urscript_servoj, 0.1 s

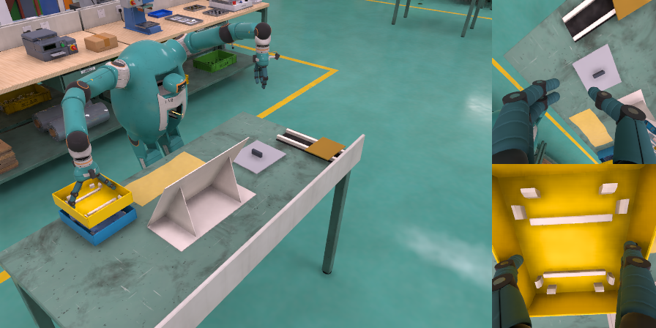R joints 86 88 -108 43 124 -77 -120, 393 -711 120, 1 -1 -100, 6 100 -1, 126, tips 0 -84 138, 12 81 145, -12 81 145. L joints 116 30 -85 32 -71 104 -12, 591 123 321, 0 0 -100, 77 -64 0, 43, tips 0 30 145, 12 -29 146, -12 -29 146. Torso joints 488. Base. Camera 1503 -1322 1052, -47 68 -57, 82 57 0
servoj([1.4968, 1.5414, -1.8875, 0.7504, 2.1662, -1.3439, -2.0952]) # right
rq_move(0) # right
set_thumb([0.000, -0.084, 0.138]) # right
set_index([0.012, 0.081, 0.145]) # right
set_middle([-0.012, 0.081, 0.145]) # right
servoj([2.0298, 0.5212, -1.4868, 0.5608, -1.2381, 1.8134, -0.2102]) # left
rq_move(169) # left
set_thumb([0.000, 0.030, 0.145]) # left
set_index([0.012, -0.029, 0.146]) # left
set_middle([-0.012, -0.029, 0.146]) # left
set_torso([0.488])
set_base([0.000, 0.000, 0.0000])

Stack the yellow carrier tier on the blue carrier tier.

servoj([1.5120, 1.5547, -1.8928, 0.7976, 2.1293, -1.3038, -2.0575]) # right
set_thumb([0.000, -0.115, 0.113]) # right
set_index([0.012, 0.103, 0.120]) # right
set_middle([-0.012, 0.103, 0.119]) # right
servoj([2.0418, 0.5001, -1.4879, 0.5091, -1.2401, 1.8324, -0.2363]) # left
set_thumb([0.000, 0.031, 0.145]) # left
set_index([0.012, -0.030, 0.146]) # left
set_base([0.000, 0.000, 0.0004])
